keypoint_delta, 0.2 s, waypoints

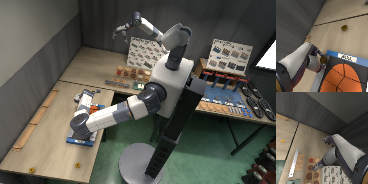R -38 634 1244, 0 100 0, -90 0 44, 96, tips 15 -12 123, 21 106 124, 4 106 125, -13 107 122, -28 104 102. L -260 1014 874, 0 100 0, 67 0 -74, 13, tips 13 -27 124, 16 -65 125, 7 -45 70, -10 -42 63, -22 -41 56. Camera 1066, 11 68 73, 99 -16 0

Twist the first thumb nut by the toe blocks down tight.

R500500500 L500500500491500509509500490t496489498i505511497m500500499r500500500l501500499
